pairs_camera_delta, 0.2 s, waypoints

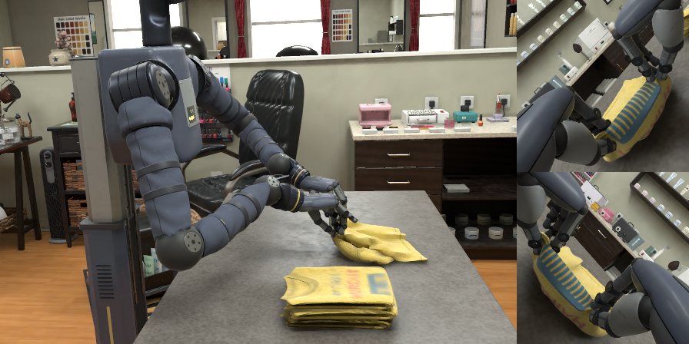R 199 146 1409, 50 82 26, 82 -55 17, 0, tips 16 35 125, 22 49 125, 6 49 126, -12 47 121, -27 88 110. L 216 121 1524, 46 89 -1, -69 36 63, 3, tips 16 -34 126, 25 -51 126, 4 -53 127, -13 -48 122, -27 -49 109. Base. Camera 543, -4 -97 -23

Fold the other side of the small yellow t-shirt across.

R: position x=-14 y=+10 z=+5 rotation rx=-0.3 ry=+0.3 rz=-1.3 grip=+1 thumb thumb_x=+2 thumb_y=+30 thumb_z=-13 index index_x=-3 index_y=-16 index_z=-7 middle middle_x=-1 middle_y=-9 middle_z=-5 ring ring_x=+0 ring_y=+1 ring_z=+0 little little_x=+0 little_y=+1 little_z=+0 | L: position x=-13 y=+9 z=+4 rotation rx=-0.1 ry=+0.3 rz=-1.1 grip=-3 thumb thumb_x=+3 thumb_y=-31 thumb_z=-13 index index_x=-6 index_y=+16 index_z=-8 middle middle_x=+0 middle_y=+10 middle_z=-5 ring ring_x=+0 ring_y=+0 ring_z=+0 little little_x=+0 little_y=+0 little_z=+0
